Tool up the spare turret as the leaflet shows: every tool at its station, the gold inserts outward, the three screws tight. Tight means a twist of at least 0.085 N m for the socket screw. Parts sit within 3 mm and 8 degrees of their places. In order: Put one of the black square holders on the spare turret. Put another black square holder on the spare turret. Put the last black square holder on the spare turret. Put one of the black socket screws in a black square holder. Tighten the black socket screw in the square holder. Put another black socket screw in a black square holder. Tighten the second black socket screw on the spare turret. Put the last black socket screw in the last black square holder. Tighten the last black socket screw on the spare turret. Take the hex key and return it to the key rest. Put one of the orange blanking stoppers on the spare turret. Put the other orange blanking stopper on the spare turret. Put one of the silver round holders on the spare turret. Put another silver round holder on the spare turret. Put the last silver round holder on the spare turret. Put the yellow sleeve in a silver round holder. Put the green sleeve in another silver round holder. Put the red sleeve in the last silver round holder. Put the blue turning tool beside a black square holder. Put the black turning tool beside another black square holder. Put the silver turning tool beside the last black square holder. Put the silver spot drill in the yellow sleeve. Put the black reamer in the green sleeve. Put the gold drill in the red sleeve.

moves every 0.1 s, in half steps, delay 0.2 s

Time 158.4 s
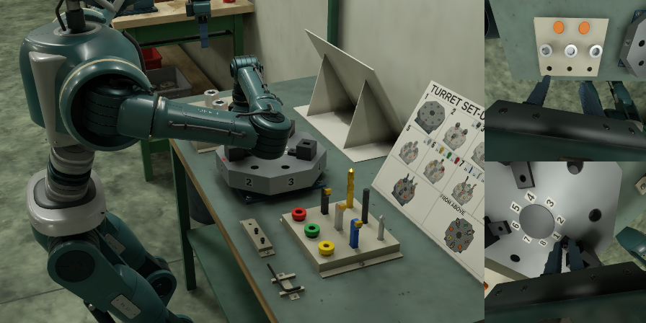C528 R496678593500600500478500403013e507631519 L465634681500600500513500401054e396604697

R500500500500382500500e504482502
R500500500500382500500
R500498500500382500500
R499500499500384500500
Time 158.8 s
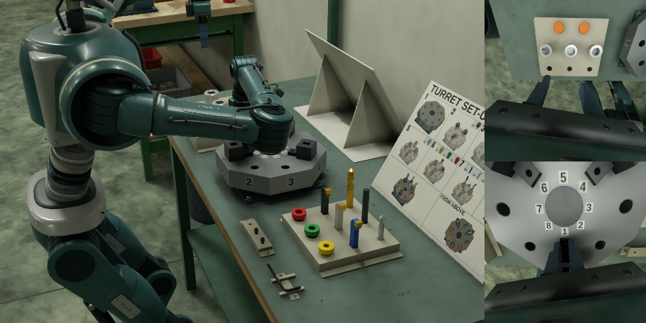C528 R496678593500600500561500421013e508627519 L465634681500600500513500401054e396604697

R500500500500384500500
R500500500500382500500e503482503
R500500500500384500500
R500500500500382500500
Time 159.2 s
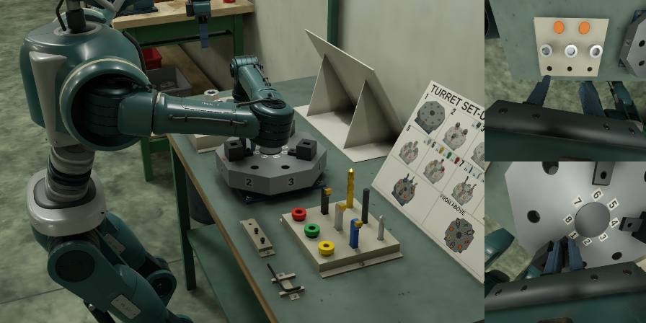C528 R497678593500600500600500497013e509625519 L465634681500600500513500401054e396604697

R499500501500382500500
R499500501500386500500
R499500499500404500500e501488501
R501500499501430499500
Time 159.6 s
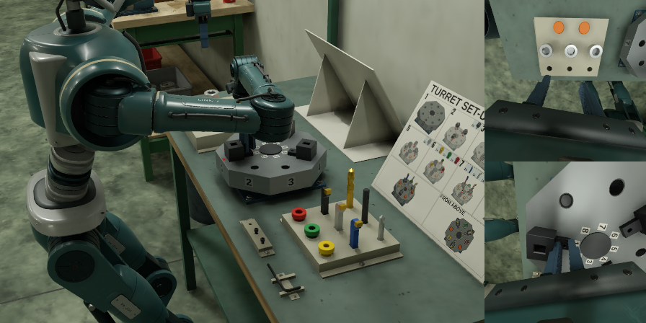C528 R496678594500600500567500575013e509622519 L465634681500600500513500401054e396604697

R501500499501460499500
R500500500500486500500
hold
hold
